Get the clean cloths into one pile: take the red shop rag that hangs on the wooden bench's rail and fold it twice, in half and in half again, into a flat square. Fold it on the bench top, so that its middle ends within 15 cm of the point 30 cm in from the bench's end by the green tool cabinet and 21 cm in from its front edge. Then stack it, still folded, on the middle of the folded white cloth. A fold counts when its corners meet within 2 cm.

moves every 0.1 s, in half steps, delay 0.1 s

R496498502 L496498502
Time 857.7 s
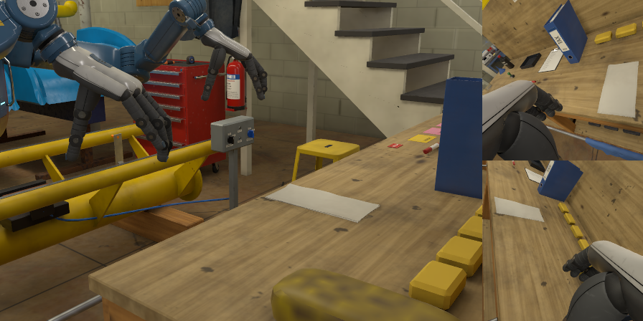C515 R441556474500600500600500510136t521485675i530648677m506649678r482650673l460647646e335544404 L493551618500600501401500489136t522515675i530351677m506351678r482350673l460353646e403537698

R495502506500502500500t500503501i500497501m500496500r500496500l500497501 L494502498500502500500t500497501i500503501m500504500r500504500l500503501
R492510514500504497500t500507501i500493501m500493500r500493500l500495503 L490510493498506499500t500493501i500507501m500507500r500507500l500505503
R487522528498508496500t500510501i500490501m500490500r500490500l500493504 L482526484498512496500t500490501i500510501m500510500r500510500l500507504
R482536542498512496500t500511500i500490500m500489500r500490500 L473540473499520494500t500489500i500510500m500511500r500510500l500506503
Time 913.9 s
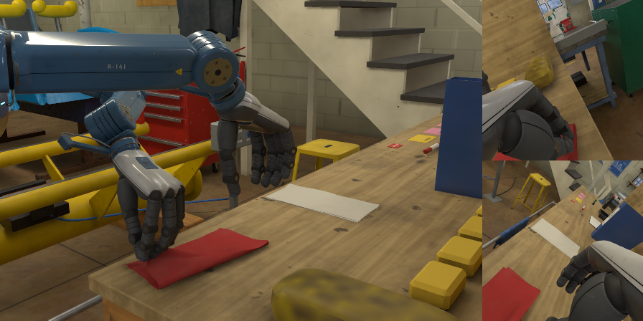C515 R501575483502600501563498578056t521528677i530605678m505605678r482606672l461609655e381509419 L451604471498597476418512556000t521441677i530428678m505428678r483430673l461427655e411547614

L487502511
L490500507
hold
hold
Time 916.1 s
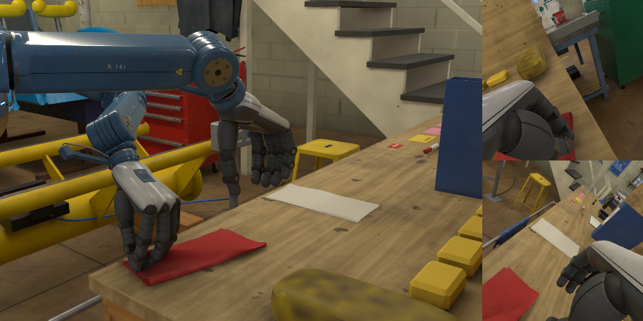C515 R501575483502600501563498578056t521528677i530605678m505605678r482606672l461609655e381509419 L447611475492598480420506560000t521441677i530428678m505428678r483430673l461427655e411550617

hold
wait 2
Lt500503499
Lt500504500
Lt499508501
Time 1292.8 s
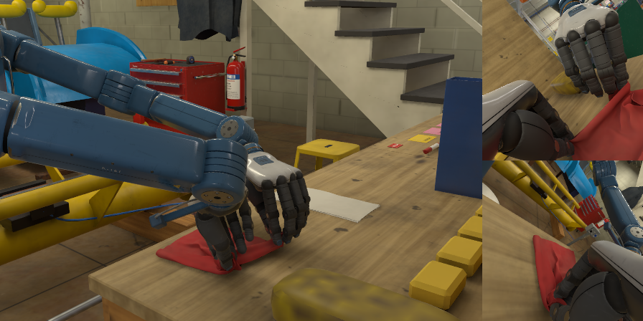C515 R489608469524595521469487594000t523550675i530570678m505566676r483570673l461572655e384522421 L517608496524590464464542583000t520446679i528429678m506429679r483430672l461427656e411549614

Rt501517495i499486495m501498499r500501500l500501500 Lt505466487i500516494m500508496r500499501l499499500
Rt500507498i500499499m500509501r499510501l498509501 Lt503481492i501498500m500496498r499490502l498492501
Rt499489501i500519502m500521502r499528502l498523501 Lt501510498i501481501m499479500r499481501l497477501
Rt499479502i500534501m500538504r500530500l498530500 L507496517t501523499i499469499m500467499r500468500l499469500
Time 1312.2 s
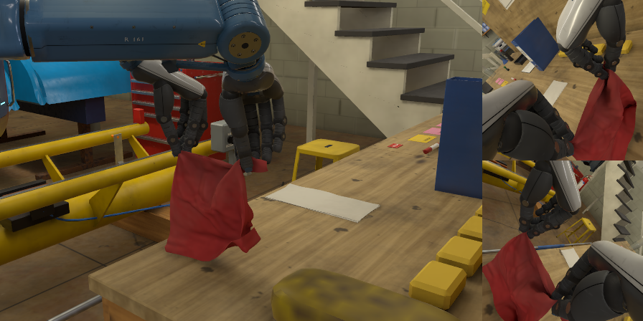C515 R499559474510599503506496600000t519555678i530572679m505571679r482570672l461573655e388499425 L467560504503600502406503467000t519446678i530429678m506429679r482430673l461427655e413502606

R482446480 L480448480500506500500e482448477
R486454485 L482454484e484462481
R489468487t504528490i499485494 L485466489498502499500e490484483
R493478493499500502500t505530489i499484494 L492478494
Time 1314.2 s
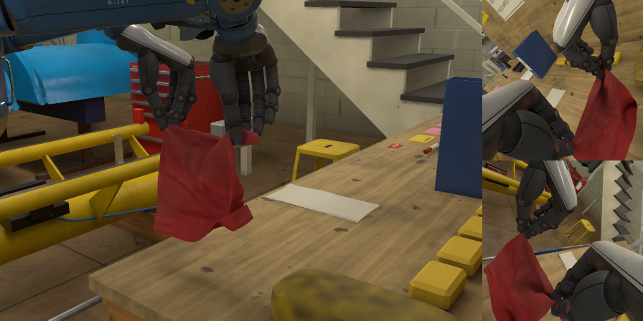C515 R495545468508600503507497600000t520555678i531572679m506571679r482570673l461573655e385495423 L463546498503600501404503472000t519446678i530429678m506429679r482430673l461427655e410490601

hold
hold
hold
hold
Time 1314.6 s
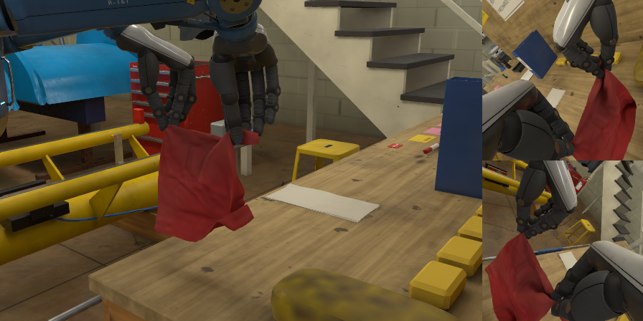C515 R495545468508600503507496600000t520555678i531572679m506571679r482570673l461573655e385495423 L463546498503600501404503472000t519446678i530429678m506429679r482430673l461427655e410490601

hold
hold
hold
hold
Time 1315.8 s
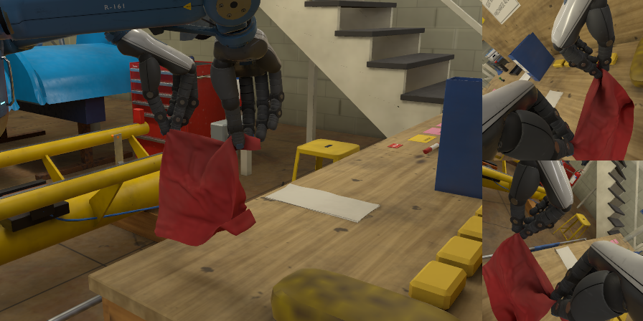C515 R497548466507600502516497599000t520555678i531572679m506571679r482570673l461573655e384496422 L464548497504600502403504477000t519446678i530429678m506429679r482430673l461427655e410491601

R512530487502532501500t503521493i498489496m500494497 L513530485498518496500
R514532488500532500500t503524492i498487496 L514534488498516496500
R514534491501528498500t504526491i498486495m500493496 L513536492500514497500
R512536501501522498500t504529489i498485494m501492496 L511536498500512497500e503522500
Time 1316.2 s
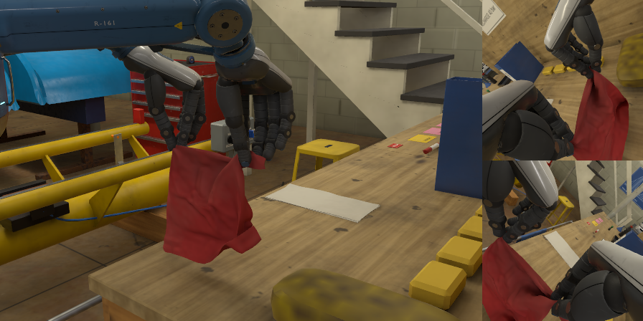C515 R500555463506600501539497592000t519555678i530572679m506571679r482570672l461573655e381498420 L468556493505600502401506489000t519446678i530428678m506429679r482430673l461427655e411495601

R511540505498516499500t505531488i498484493 L511540505497508498500
R511540515e516508509 L511542515497504498500e509542511
R511544523500502497500e521510512 L511544523e512560514
R512542528t504527490i499484494 L515544528e510554520
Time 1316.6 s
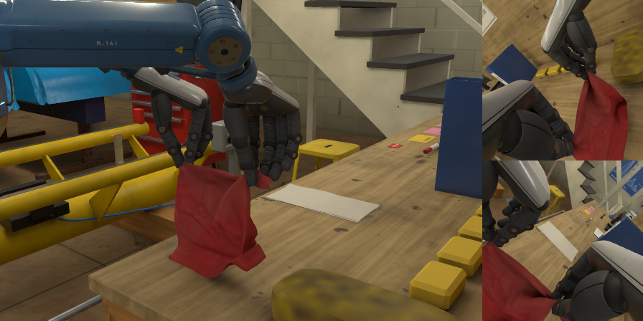C515 R504565464506600500547497588000t519556678i530573679m506572679r482570672l461573655e381500419 L471565494507600501400507494000t519446678i530428678m506429679r482430673l461427655e413501604

R514542532t505529490 L517544532
R517540534t505530488i498483493 L515542533e508540523
R518542537 L518540537
R521538540t504530488 L521540540
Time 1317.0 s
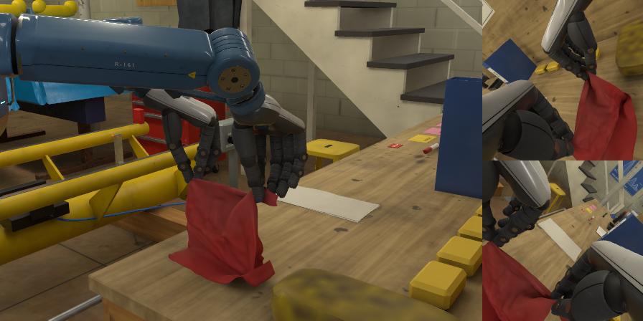C515 R508575471506600500547497588000t520556678i531573679m506572679r482570672l461573655e385502422 L475575501507600501400507494000t519446678i530428678m506429679r482430673l461427655e415510610

R521538540 L522540541e506552529
R521538540e538518530 L520540541
R520540541 L521540542
R521534542t504527490i498484494 L522536541e502538524
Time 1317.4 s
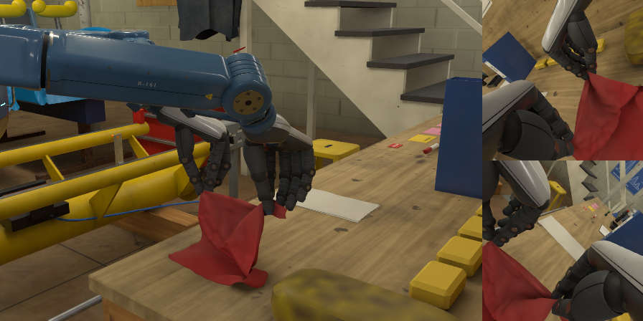C515 R513584479506600500547497588000t520556678i530573679m506572679r482570672l461573655e392506427 L480585509507600501400507494000t519446678i530428678m506429679r482430673l461427655e417518617

R520538541t504530488i498483493 L521538542e500560527
R521534542 L521536542e500552527
R520532544 L523532544
R523526544 L523528544
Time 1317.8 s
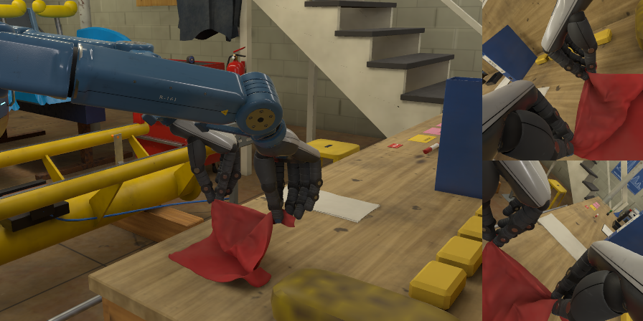C515 R518593488506600500547497588000t519556678i530573679m506572679r482570672l461573655e399508433 L485593519507600501400507494000t519446678i530428678m506429679r482430673l461427655e418527625

R522524545t505530489 L522528545
R522526545 L522526545
R522526545e540520544 L523526544
R520524544e541520546 L523524544
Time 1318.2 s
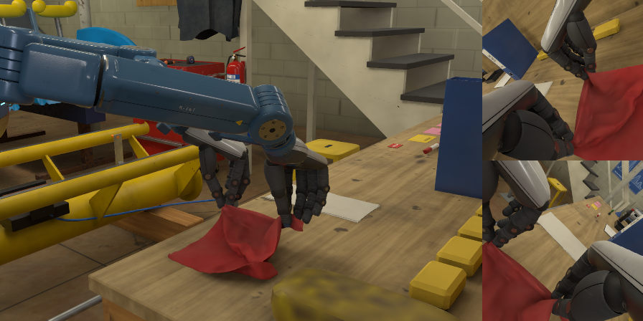C515 R523599498506600500547497588000t520557678i530573679m506572679r482570672l461573655e405512440 L491600528507600501400507494000t519446678i530428678m506429679r482430673l461427655e418531633

R521520542e534520545 L523524544
R518518540 L520520541
R518516537t504527490i498484494 L518516537
R515512533t504525491m500492496 L515512533
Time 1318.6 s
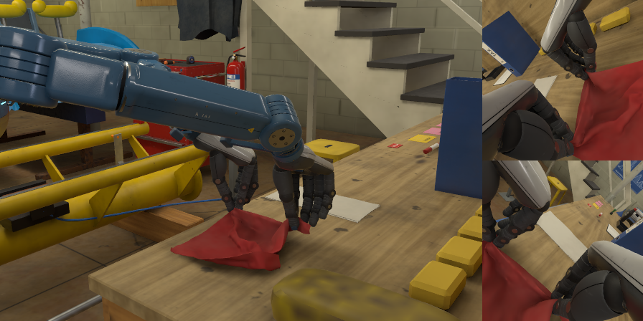C515 R528605507506600500547497588000t520557678i530573679m506572679r482570672l461573655e411514448 L496605537507600501400507494000t519446678i530428678m506429679r482430673l461427655e418534639

R514508532t503518494i499488496m500494497 L517510532
R515508531t503516495i499490496 L515508531
R515508531 L513508529e500502510
R513506527i499491497 L513508529
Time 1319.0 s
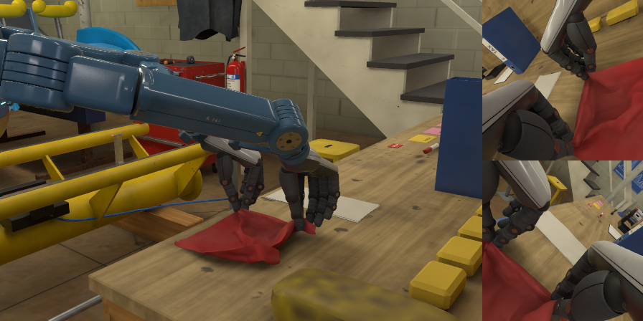C515 R532608513506600500547497588000t519555678i530572678m505571679r482570672l461573655e415517455 L499608543507600501400507494000t519446678i530428678m506429679r482430673l461427655e418536644

R508504523 L511504523
R506502516 L507502515
R501500513 L502500511
R498498506 L500500507
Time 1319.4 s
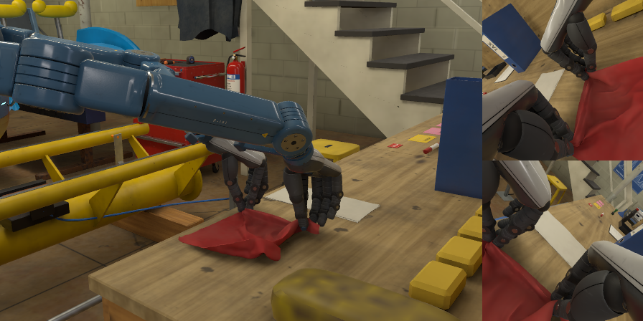C515 R535609518507600500547497588000t519555678i530572679m505571679r482570672l461573655e418519459 L502610547507600501400507494000t519446678i530428678m506429679r482430673l461427655e418535647

hold
hold
hold
R498498503500492500500 L498498503499494502500
R498498503500482497500e517520532 L499498504500486503500
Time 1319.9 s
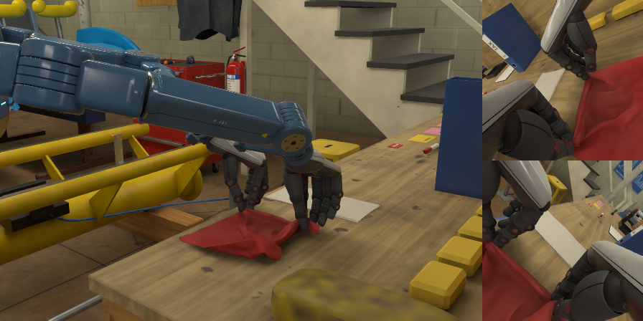C515 R535609518507600500547496588000t519555678i530572679m505571679r482570672l461573655e418519459 L502610548507600501400507494000t519446678i530428678m506429679r482430673l461427655e418536647

R498500503500476497500t503519494i499490496 L500500503500482503500
R498500503498474496500t504521493i499489496m501494497 L500502500499478504500
R496502505498472496500t504524492i499487495 L499502502499476504500
R495502504498472496500t504526491i498486495m501493497 L498502503500478503500
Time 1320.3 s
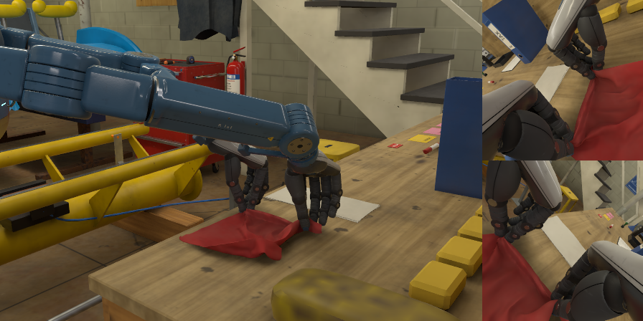C515 R535610518509600501532496595000t519555678i530573679m506571679r482570672l461573655e420523463 L502611548504600500402504481000t519446678i530428678m506429679r482430673l461427655e418537643

R496502505500478497500t504528490i498484494m500492496 L499502502500484503500e498500462
R498506503498486499500t504530488i497483493m500491495 L499506502500488503500
R496508502497492500500 L498508503
R496508502m501492496 L498510503
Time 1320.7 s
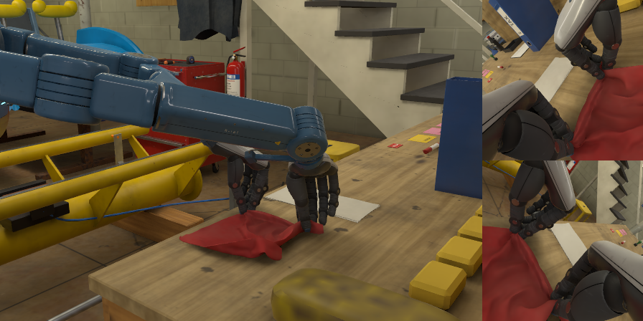C515 R535611519512599503516496599000t520555678i531572679m505571679r482570672l461573655e422526469 L503612548501600500405501468000t519446678i530428678m506429679r482430673l461427655e417537638

Rt504523492i499487495m501493497 L498512503
Rt504520494i500488496m501494498
Rt504522492i499487495m501493497 L496512502
Rt504525491i498485494
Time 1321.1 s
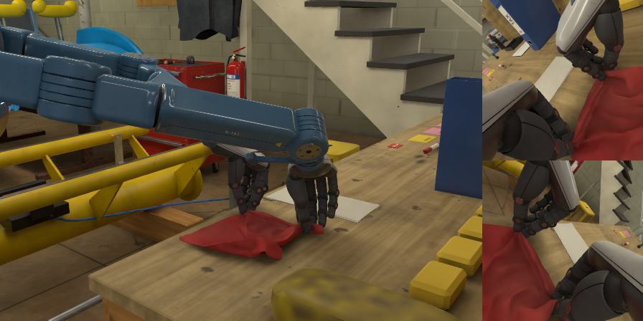C515 R535612519511599502514496599000t519556678i530573679m505571679r482570672l461573655e423527471 L503612548501600501406501467000t519445678i530428678m506429679r482430673l461427655e417537637

Rt504528490i498484494m501492496
Lt505469488i499515494l500499500
R499502502t504514494i500496498m501503498r499510502l498509501 Lt504483493i500502498m500498498r499491501l498491501
R500502500t502488499i500518501m501521500r499523502l497521502 Lt502510499i500483502m500477502r499477502l497479502
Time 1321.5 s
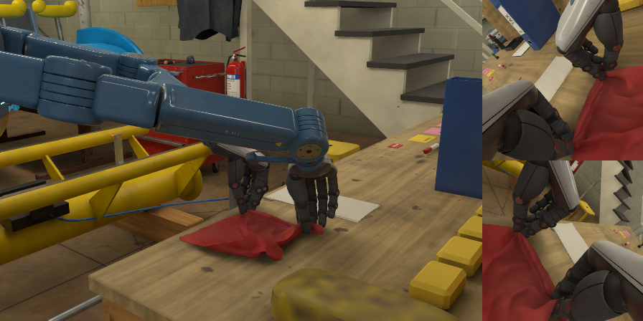C515 R535612519511599502514497599000t519556678i530572679m505571679r482570672l461573655e423527471 L503612548501600501406501467000t519445678i530428679m506429679r482430673l461427655e417537637

R501502498t502476500i499534501m501535500r499535500l499533501 L496510505t503524500i499466500m500462503r499463502l499468500
Rt503469500i501535499m500531501r501526499l501527499 L495510506t502532500i499466500m500468501r501473500
R500502500t500476500i499529498m500518500 Lt501531499i499471499m501476499r501487498
Rt500482499r501506499l502508499 Lt500524498i500482497m500481498r501495498l502491499
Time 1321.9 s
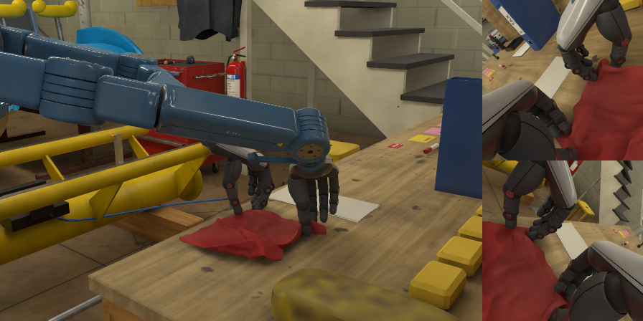C515 R536612518511599502514496599042t521538677i530600679m506602678r481603673l459604657e424527472 L502612548502600501406502467039t522462677i529401679m506402678r481396675l459397656e417537637

R498502496t500487500i499502500 L495508504t500520499i500487498
R498502496t500489500i500497501 Lt500516499m500499500
R498500496r500501500 L492506501t500509500i500503501m500506501l500499500
R498500496 L493506503501500498500t500493501m500500501r500498500l500498500
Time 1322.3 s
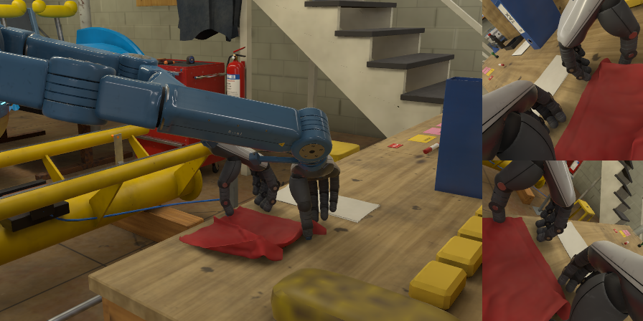C515 R537612518511599502514497599065t522523676i529610678m506608678r482608672l461612656e424527473 L502612549501600500406501467079t522484675i529383676m506384676r482391673l461388655e417538638

R500500497 L493506503t500477500i500510501m500501500
Rt500498501 L493506503t501468498i500512500m500503500
R498502499t500500501 Lt502472497
R500502497t499501501 L498506506t502480497i500510499m500507500r500503500l500503500
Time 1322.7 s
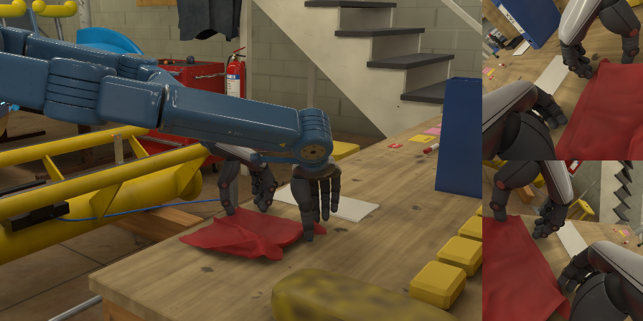C515 R537612517511599502514497599068t522519676i529609678m506608678r482609673l461612656e424528474 L501612549501600501406501467058t522470675i529393677m506387677r482389673l461387655e417538638

Rt499502501 L495506504t500495500m500508500r500507500l500507500
R498502499t498502500 Lt499506502i500502500m500506500r500509500l500509500
R498502499t497502500 L493504503t498513504i501498502m500503501r500508500l500508500
R498502499t497502500 Lr500506500l500505500
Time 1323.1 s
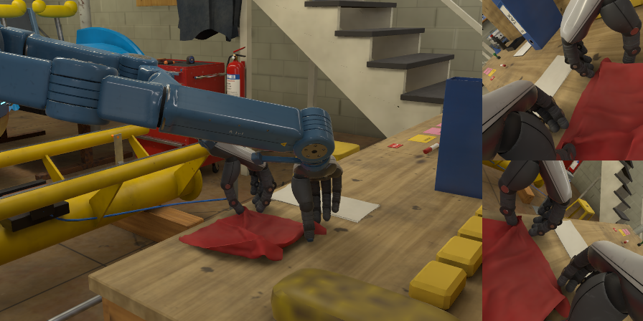C515 R538612517511599501514497599066t523522677i529609678m506608678r482609673l461612656e425528475 L502612550502600501406502467035t523454673i529400676m506395677r482396673l461393655e417538639

R498502499t496502500 L494506505l500503500
R498502499t497502500 Li500499500m500502500r500503500l500503500
R498502499t497502500 L495508504
R498502499 L495508504i499500500
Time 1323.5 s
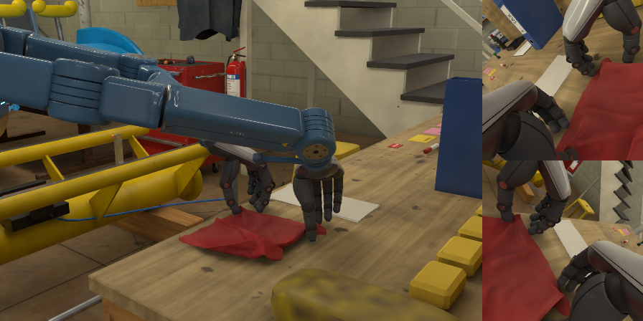C515 R538612516511599501514497599063t522524677i529609678m506608678r482609673l461612656e425528477 L501612550502600501406502467041t522460675i530400678m506396678r482402673l461399655e417538639

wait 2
Rt498500499 L495508504l500501500
hold
R496502502 L495508504
hold
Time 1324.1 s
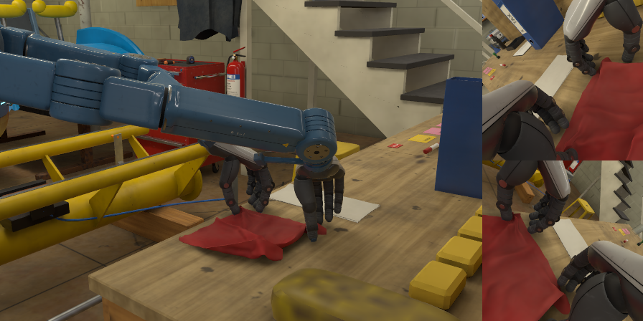C515 R539612516511599501514497599062t521525676i529609678m506608678r482609673l461612656e425529478 L501612550502600501406502467041t522460675i530399678m506397678r482403673l461401655e417538640

Lr500501500
hold
Rt498500501
R496494502 L495502504
R496486502t499500501 L495492504
R494472501 L498478503500502500500
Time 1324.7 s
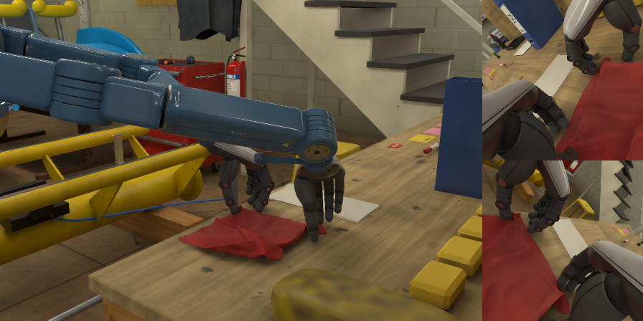C515 R539612516511599501514497599062t519525677i529609678m506608678r482609673l461612656e425529478 L501612550501600501406502467043t522462676i529399678m506397678r482404673l461401655e417538640

R492458497t502500500 L496464505501504498500
R491454489503502500500 L493458507501512496500t500504500i500499500m500501500r500494500l500494500
R491458481506504499500 L490464510497520493500t500508500i500496500m500498500r500490500l500491500e504484535
R491464471506504499500e501492498 L492472514497526490500t500510500i500493500m500494500r500488500l500489500e501484553
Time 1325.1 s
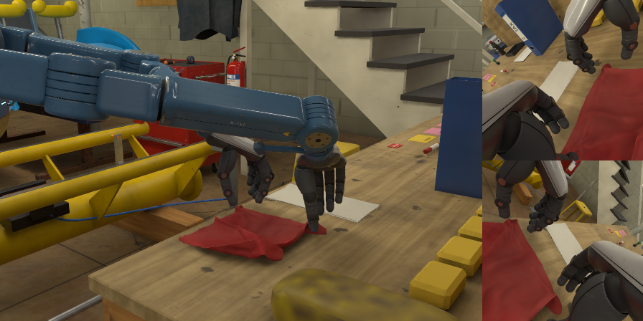C515 R539604514511599503515496599062t521525677i529609678m506608678r482609673l461612656e424525473 L500605551504600501404504473047t522466676i529399678m506398678r482401673l461398655e418535643

R492468467504504501500 L493474517498532489500
R493466465504504501500 L492474519497534488500l500496500
R491466464506504499500 L489476519495534489500
R490468463506506499500 L489476519495534489500
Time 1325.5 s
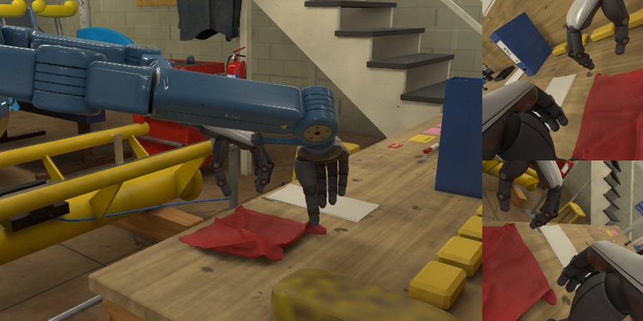C515 R538598506512599506518492598062t521525677i529609678m506608678r482609673l461612656e422521467 L499600554513599498401513496061t521475676i529393678m506392678r482391673l461389655e418531657

R490468463504506501500 L490476517497534488500
R491466464506504502500 L490476517497536488500e488492561
R493468465506504502500 L490476520495536489500e487492559
R491468464504504501500 L492474521495534489500e485492558
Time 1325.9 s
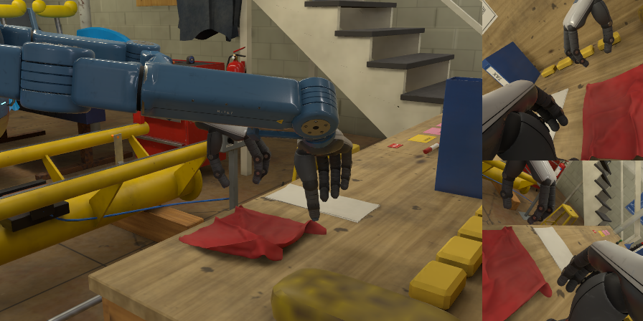C515 R537591498512599510522487597062t521525677i529609678m506608678r482609673l461612656e419520461 L498595557521598493405522522062t522475676i529392678m506392678r482391673l461388655e415529671

R491468464504506501500 L490476520495534489500e484496553
R491468464506506499500e503508507 L492476519495532489500e485496551
R492470470506504499500e505510511 L493478517495530489500e486492544
R492480477 L493484513496522492500e488490533
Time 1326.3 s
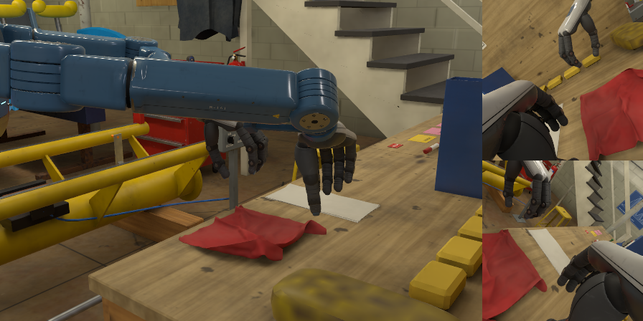C515 R537585490512598514525483595062t521525677i529609678m506608678r482609673l461612656e417518457 L496590560527595485416530545062t522475676i529392678m506392678r482391673l461388655e411527684

R495484486502502501500 L496488509496514495500e494498515
R495492496 L497494508497508498500e497498508
Le500500500
hold
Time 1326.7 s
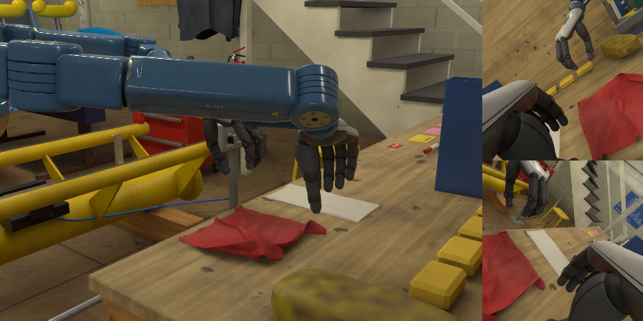C515 R536583487512598515526482595062t521525677i529609678m506608678r482609673l461612656e416518456 L496588561528594481422534552062t522475676i529392678m506392678r482391673l461388655e409525690

hold
R494494501
hold
hold
R493494503
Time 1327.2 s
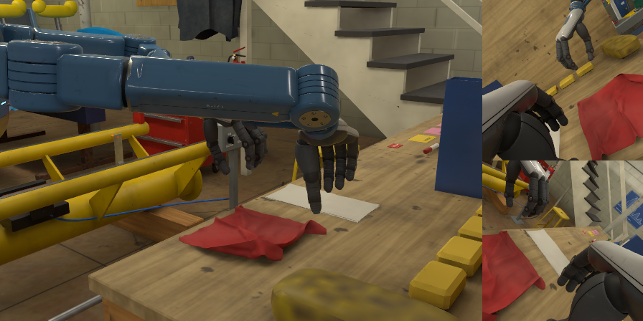C515 R536582487512598515526482595062t521525677i529609678m506608678r482609673l461612656e416518456 L496588561528594481422534552062t522475676i529392678m506392678r482391673l461388655e409525690

hold
hold
hold
Li500499500
Lt522493501i501485500m499494502r500499500
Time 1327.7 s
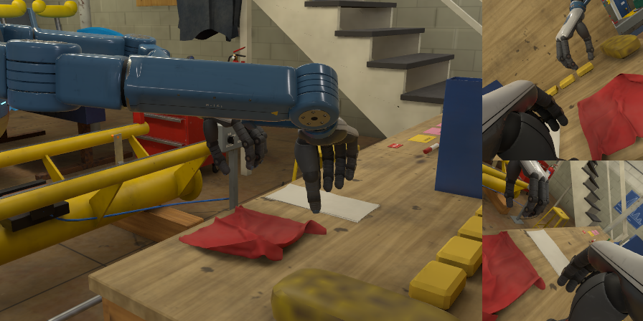C515 R536582487512598515527482595062t521525677i529609678m506608678r482609673l461612656e416518456 L496588561528594481422534552062t522475676i529392678m506392678r482391673l461388655e409525690

Lt558462490i504452493m499471504r499483501l499495499
Lt573430468i506427478m500436497r496451497l494483497
L497496500t551409444i507430466m501415478r494425482l487457483
Lt500410435i504458473m501431472r494427467l486451474
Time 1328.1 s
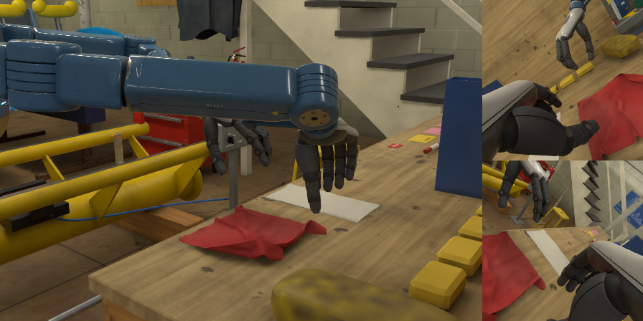C515 R536582487512598515526482595062t521525677i529609678m506608678r482609673l461612656e416518456 L496588561528594481422534552068t592426659i534331666m505344680r480356674l457376653e409525690

Lt482443457m501463477l490459472
Lt490479482i501491491m500485487r499487489l497487490
Lt499503503i496509509m500502501r500503502l499497497
Lt499522516i487551533m498561526r501531520l500511509
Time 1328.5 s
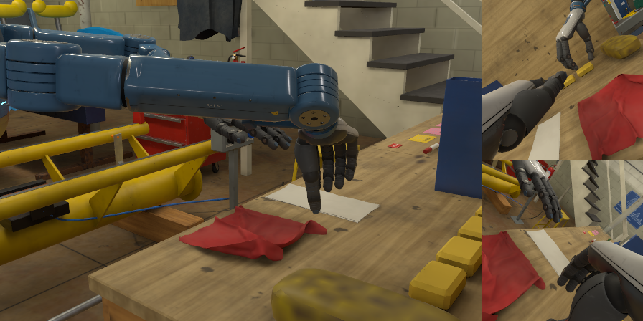C515 R536582487512598515526482595062t521525677i529609678m506608678r482609673l461612656e416518456 L496588561528594481422534552040t587356605i537301642m506289652r475300644l445331628e409525690

Lt483539520i487600539m500627505r506601519l507556520
Lt465555512i493612521m503634452r510633469l519603494
Lt450561492i499573503m504581434r509603433l521596455
Lt465540490i501537494r505540434l506554439
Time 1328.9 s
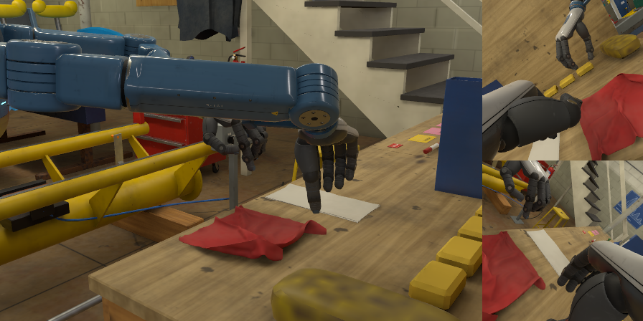C515 R536582487512598515526482595062t521525677i529609678m506608678r482609673l461612656e416518456 L496588561528594481422534552000t560403626i524410682m507430637r483427644l461416639e409525690

L499498502500500500500t481522494i499505499m501504488r501505470l506512462
Lt492504496i500505499m500501492r500500490l505501491
Lt496502498i501505498m500500493l502500496
Rt522509500i501514500m500507501r500502500 Lt498502498i501504499l502499497
